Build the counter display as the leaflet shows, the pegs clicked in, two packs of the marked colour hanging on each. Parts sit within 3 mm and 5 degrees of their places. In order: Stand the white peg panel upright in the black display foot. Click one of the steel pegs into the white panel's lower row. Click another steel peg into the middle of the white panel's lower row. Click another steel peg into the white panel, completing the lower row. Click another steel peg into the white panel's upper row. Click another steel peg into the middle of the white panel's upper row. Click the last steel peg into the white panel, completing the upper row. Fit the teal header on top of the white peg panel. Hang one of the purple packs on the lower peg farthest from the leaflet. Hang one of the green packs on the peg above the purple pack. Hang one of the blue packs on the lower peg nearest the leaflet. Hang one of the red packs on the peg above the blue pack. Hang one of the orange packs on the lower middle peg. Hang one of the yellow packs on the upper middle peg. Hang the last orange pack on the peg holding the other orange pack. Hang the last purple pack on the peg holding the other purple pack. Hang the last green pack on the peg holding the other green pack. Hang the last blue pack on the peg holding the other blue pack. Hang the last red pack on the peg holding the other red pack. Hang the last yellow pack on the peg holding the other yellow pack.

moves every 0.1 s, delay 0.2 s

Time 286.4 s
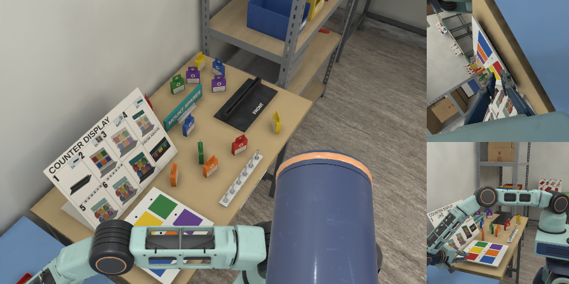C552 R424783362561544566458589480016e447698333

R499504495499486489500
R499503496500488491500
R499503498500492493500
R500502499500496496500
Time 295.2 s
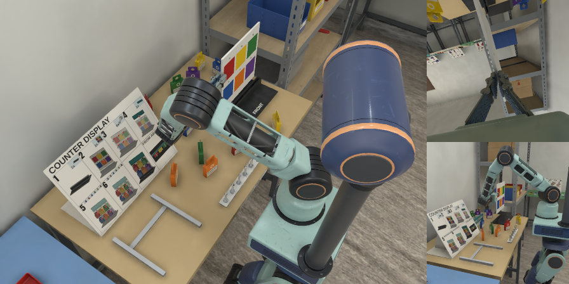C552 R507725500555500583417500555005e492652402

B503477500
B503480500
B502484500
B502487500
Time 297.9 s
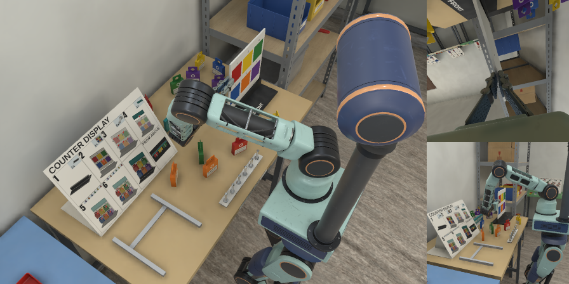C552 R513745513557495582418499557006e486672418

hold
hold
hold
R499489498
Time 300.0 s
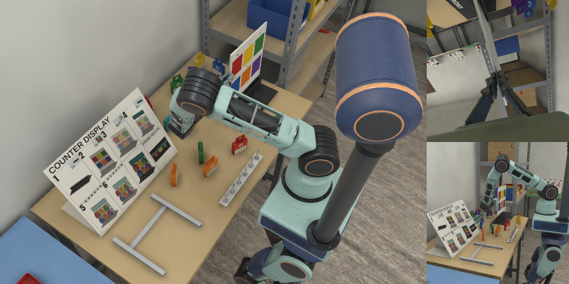C552 R513741512556498583417499556005e488668416

R501511500499499501500
R501508501498500501500
R501509502497500502500
R502514503497500502500
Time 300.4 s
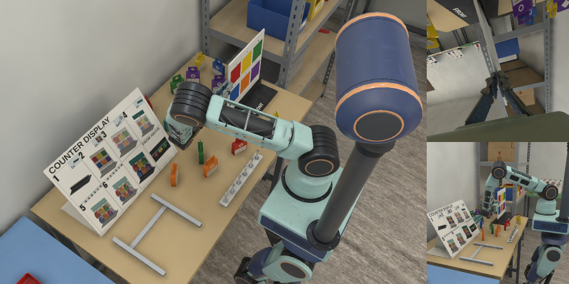C552 R512748511555497583417499555005e486672417

R502520503
R502525504
R501524504495500502500
hold
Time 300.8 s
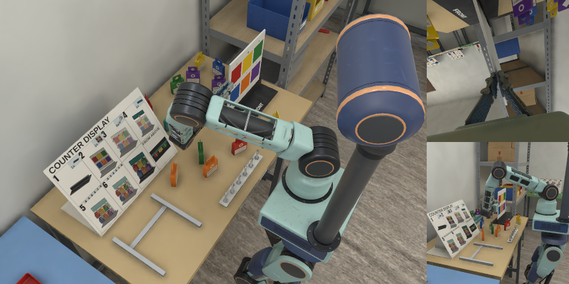C552 R513749511556494583417498556005e485677417

R501515503492500505500
hold
hold
R501505503
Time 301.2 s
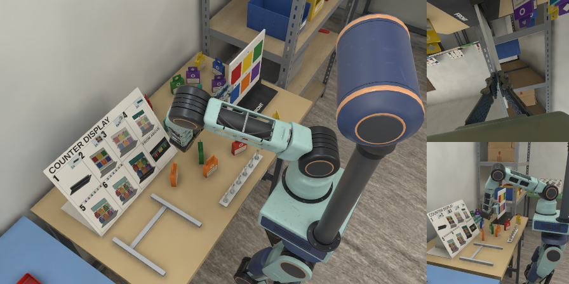C552 R512751512556496583417499556006e485676418

R501496503
R501486503
R501478501
R500476499
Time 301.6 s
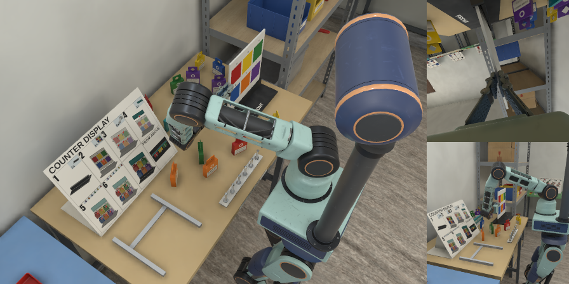C552 R513750513556500583417499556005e486673418

R499481500
R499488500502500499500
hold
hold
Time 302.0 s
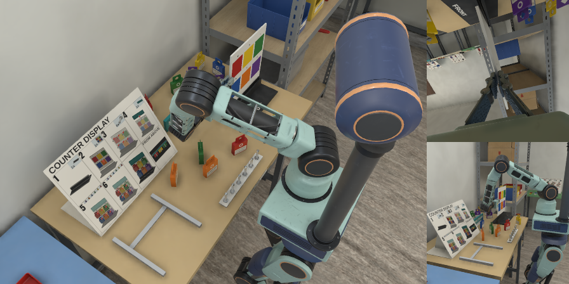C552 R513741513556503583417499556005e491663416

hold
R500500500501500499500
hold
hold
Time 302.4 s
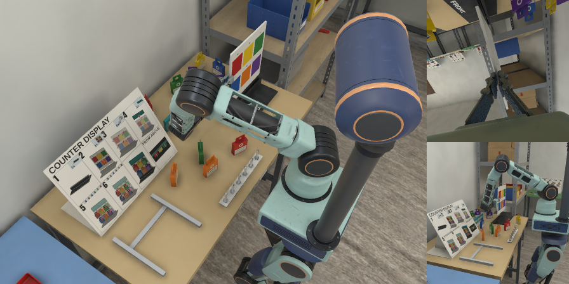C552 R513741513556502583417499556005e491663416

R500511497503500498500
R500522495505499497500
R499523496
R500516499
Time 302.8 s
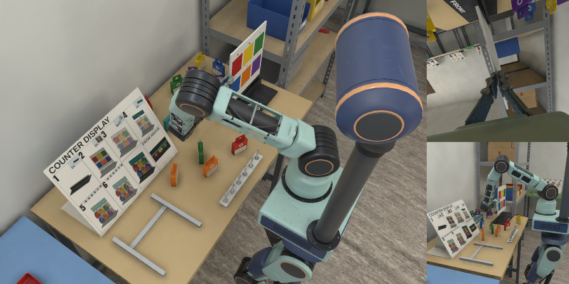C552 R513744512556499583417499556005e488670416

R502511500499501501500
R501508501499500501500
R501508502498500502500
R502511503497500502500
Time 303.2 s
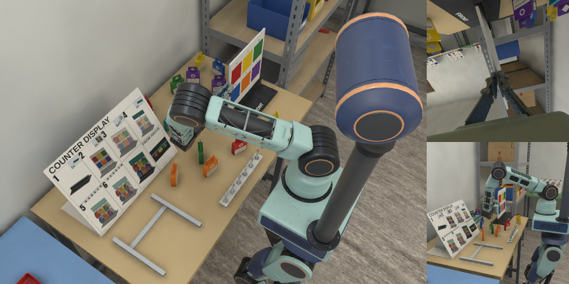C552 R513751511555498583417499555005e486674417

R501518503
R502524503
R501524503
hold
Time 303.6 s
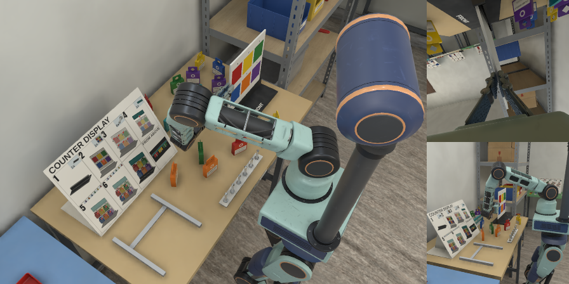C552 R513751512555498583417498555006e486674417

R501516503
hold
R501515503
R501507503
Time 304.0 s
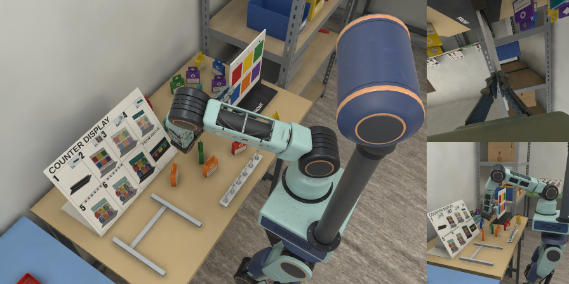C552 R513753512555496583417498555005e485677418

R501497503
R501488503
R501479501
R500477499
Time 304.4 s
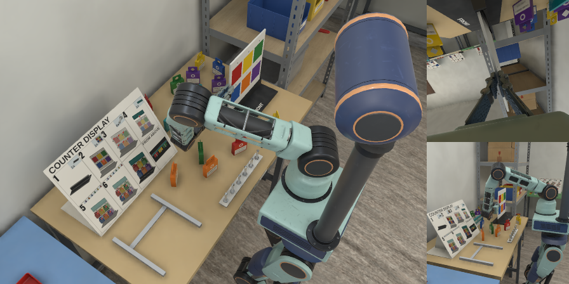C552 R513751513555502583417499555005e487672418

R500481499
R500489500
hold
hold
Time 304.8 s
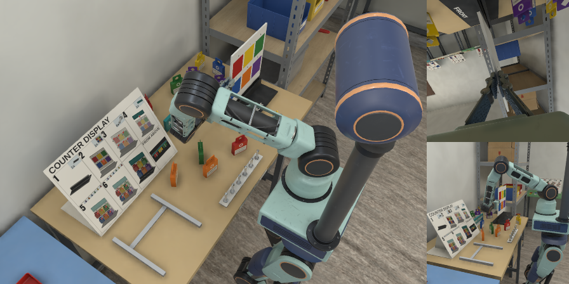C552 R513743512555503583417499555005e490664416

hold
hold
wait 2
R499508500503500498500
R497517501505500497500
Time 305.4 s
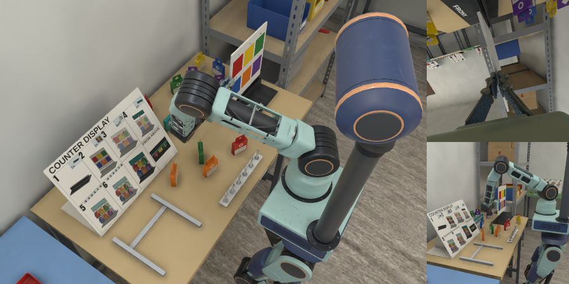C552 R513743512555502583417499555005e490665416

R496520501505501497500
R497517501504501497500
R499509501502500498500
hold
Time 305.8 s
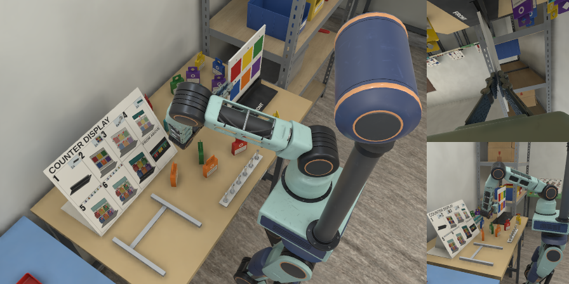C552 R512751513557495582418499557005e485677418

hold
hold
hold
R500501499
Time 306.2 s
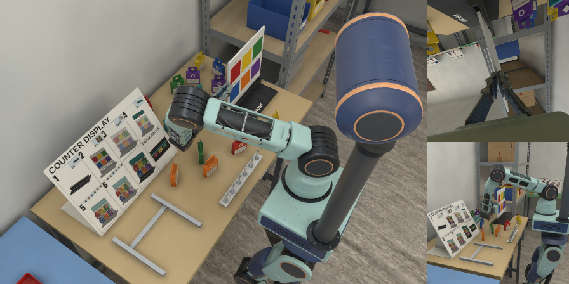C552 R512751513556495583417499556005e485677418

R500503499
R500505500
R500506500
R500505500
R500505499
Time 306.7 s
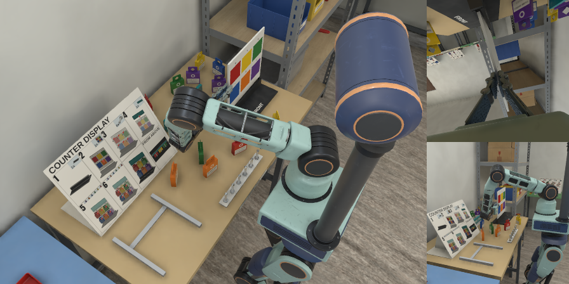C552 R512753513556495583417499556005e484679418

R499505499
R499505499500500500500
R500505500
R501505501500500501500
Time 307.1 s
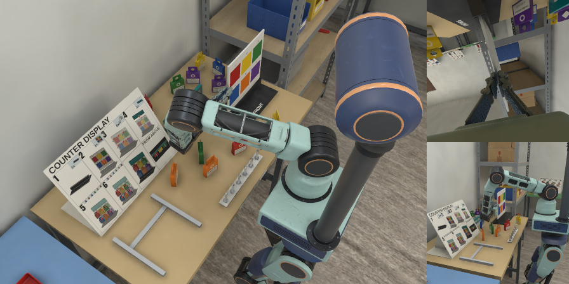C552 R512756513556495583417499556005e484681418

R501505501499500501500
R501504502499500501500
R501505502
R501505501500500500500
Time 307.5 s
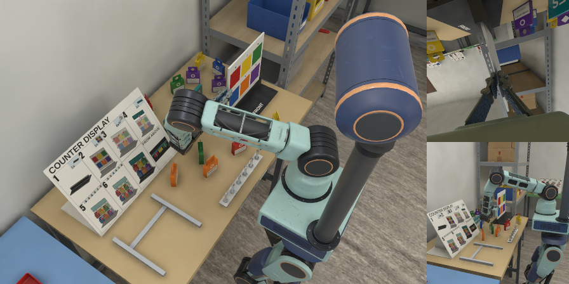C552 R512758513556498583417499556005e484681419

R500505500
R500505500
R500506500
R500505500
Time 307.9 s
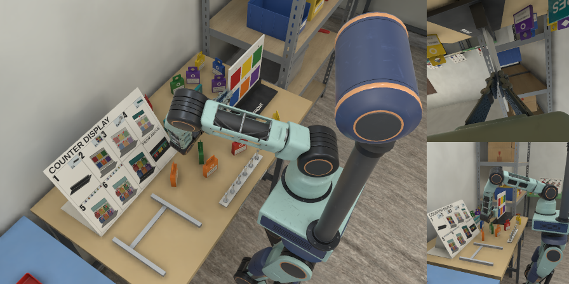C552 R512760513556499583417499556005e483682420

R500503500
hold
R500502500
hold
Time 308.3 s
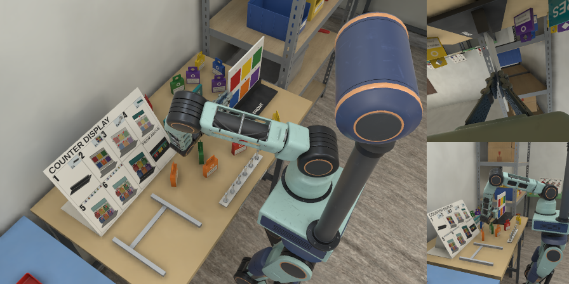C552 R512762513556499583417499556005e483684420

R500500500
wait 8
R500500500500500500520
hold
hold
hold
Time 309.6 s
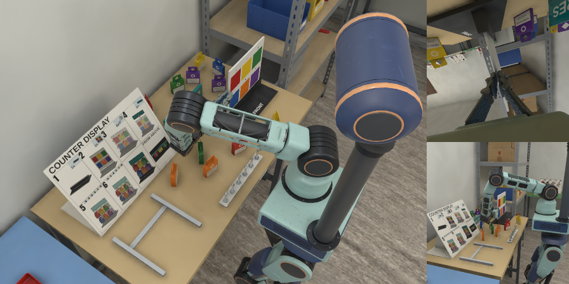C552 R512762513556499583417499556013e483684420

hold
hold
hold
hold
hold
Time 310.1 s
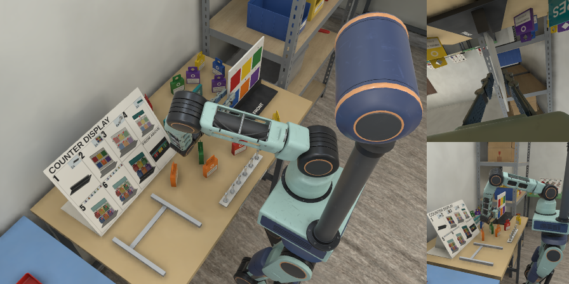C552 R512762513556499583417499556026e483684420

R499499498
R495493488500501501500
R493486477500503502500
R506474475501508505500
R521465480501514508496
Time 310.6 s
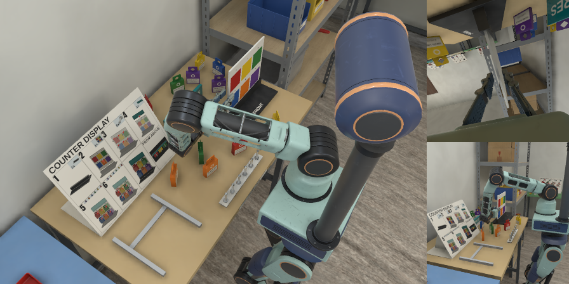C552 R510759508558500582418498558026e484680417

R529462484501517510500
R530466485501517510500
R526473484500517510500
R520480482500517510500
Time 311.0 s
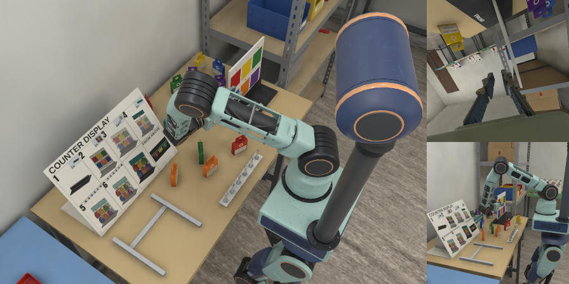C552 R521744500573509568434487574022e492661418

R514487480499517511500
R510492478499516512500
R506497477498516512500
R503501476498515511500
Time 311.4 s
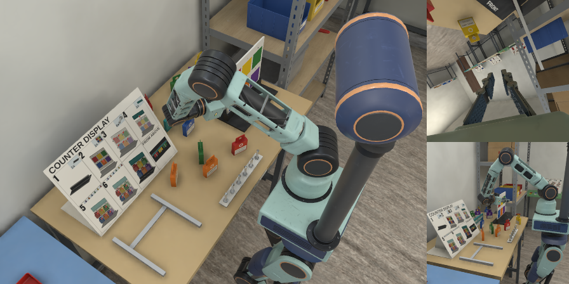C552 R528738492584524548456478587022e501649420

R501505476498515512500
R500508477498515513500
R501510478498515513500
R502512480497515512500
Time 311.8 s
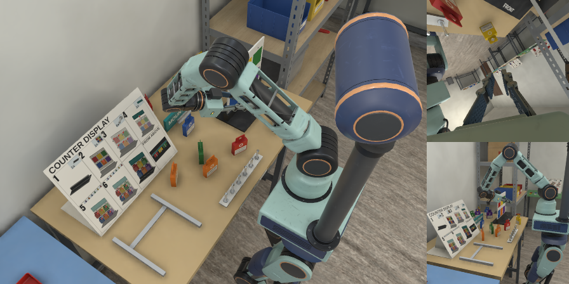C552 R529739481587541528481476595022e507643422

R503515482497515513500
R504517484497515513500
R505520487498514513500
R506523489498514514500
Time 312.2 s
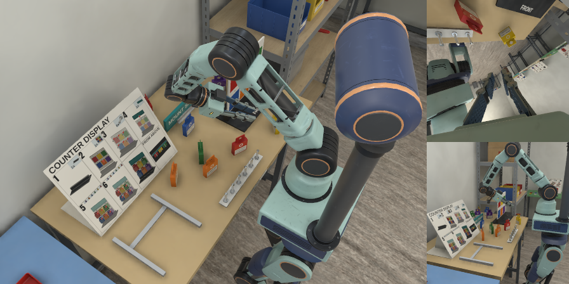C552 R530746473581558507507478597022e512640426

R508525491498514514500
R509528494498514514500
R510530496498513514500
R511532497498513514500
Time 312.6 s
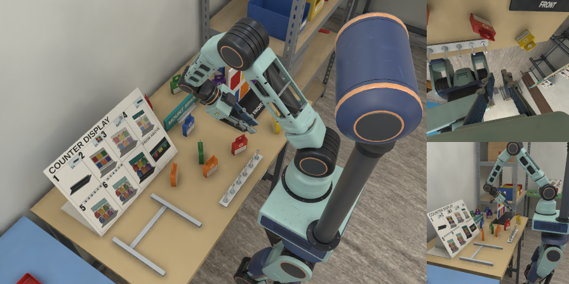C552 R534757469568573490530485594022e517638432

R511532497498514514500
R510532497499513513500
R507529498499509510500
R504525499499505507500
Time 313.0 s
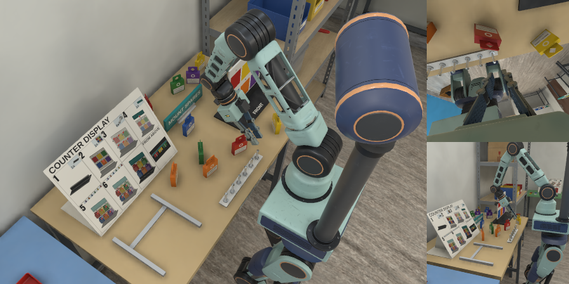C552 R538769468551583477548494587022e521638439

R502515500500503504500
hold
hold
hold
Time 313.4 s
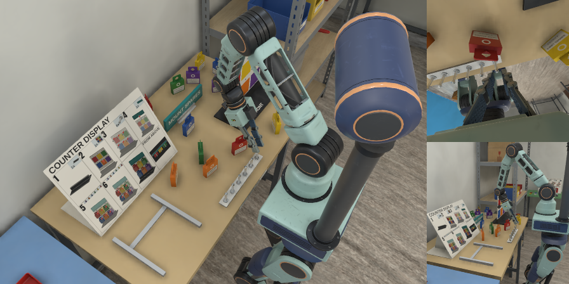C552 R539778468542587473555500583022e522641446

hold
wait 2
R499510500
R499520500
R499522501
